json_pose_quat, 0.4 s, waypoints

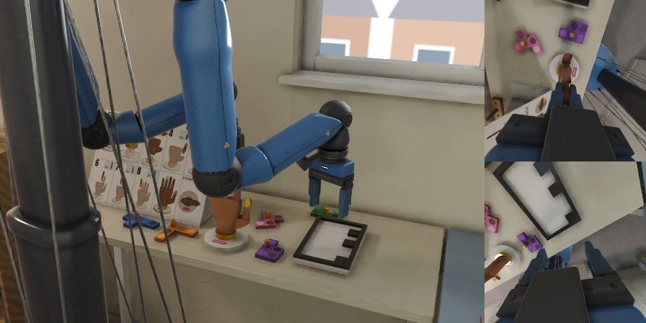R 390 -341 179, 0 0 -100, -21 -98 0, 74. L 369 -65 200, 1 -7 -100, -98 -17 0, 14. Base. Camera -655 -769 741, 78 50 -37, 54 -84 0
{"right": {"position": [0.390, -0.341, 0.179], "rotation": [0.001, 0.994, -0.105, -0.001], "gripper": 0.074}, "left": {"position": [0.369, -0.065, 0.200], "rotation": [0.022, 0.766, -0.642, 0.027], "gripper": 0.014}, "base": [0.000, 0.000, 0.000]}

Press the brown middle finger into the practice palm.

{"left": {"position": [0.371, -0.066, 0.193], "gripper": 0.000}}
